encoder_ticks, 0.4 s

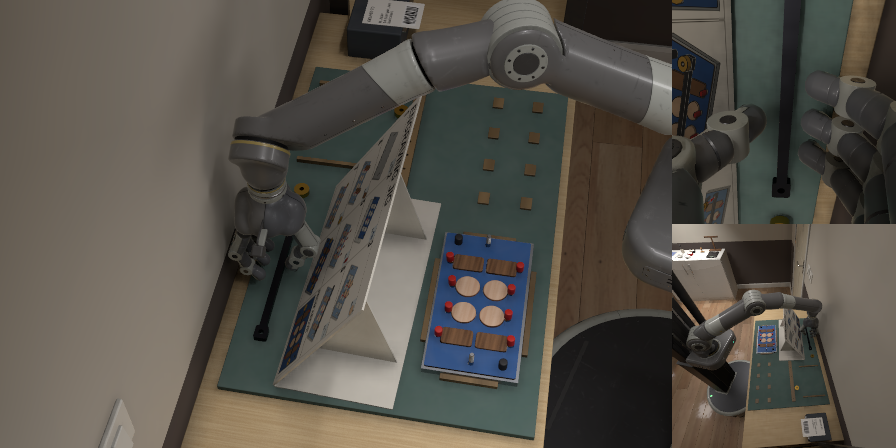R joints -24 55 12 62 -32 75 -1, 669 361 66, 0 0 -100, 96 28 0, 26, tips 0 -26 176, 30 24 178, 0 23 178, -30 24 178. Torso joints 729. Base. Camera 36 1221 1487, 32 -53 -78, -88 -47 -4
1771,2679,2187,2751,1681,2903,2039,26,0,-26,176,30,24,178,0,23,178,-30,24,178,729,0,0,2048

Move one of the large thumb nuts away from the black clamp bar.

1768,2721,2183,2723,1680,2903,2034,27,0,-26,176,30,23,178,0,24,178,-30,24,178,729,0,0,2048
